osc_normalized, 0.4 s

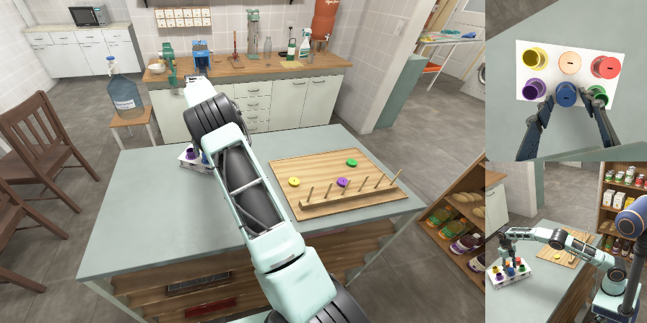R 687 108 100, 0 -1 -100, -19 -98 1, 62. Base. Camera 2 116 643, 72 -17 -67, -23 -97 0

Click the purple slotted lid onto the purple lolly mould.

[-0.130, -0.302, 0.106, -0.008, -0.032, -0.050, 0.11, 0.000, 0.000, 0.000]
